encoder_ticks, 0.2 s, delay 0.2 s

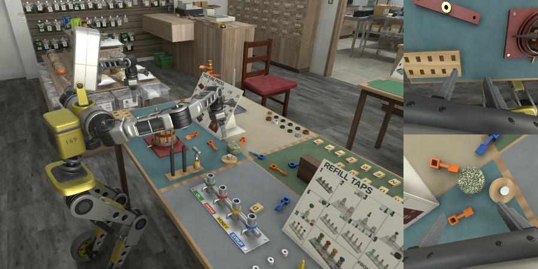R joints 109 42 -108 68 -86 83 -126, 585 -331 127, 19 -11 -98, -50 -86 0, 100. L joints 116 47 -90 111 -66 101 -139, 375 174 202, 0 0 -100, -43 -90 0, 50. Torso joints 298. Base. Camera -343 -1265 817, 57 67 -48, 76 -65 0
3285,2525,823,2818,1075,2996,619,100,3367,2579,1025,3311,1293,3198,471,50,298,0,0,2048

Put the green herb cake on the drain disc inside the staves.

3206,2485,832,2656,1071,2918,438,100,3367,2579,1025,3311,1293,3198,471,50,298,0,0,2048
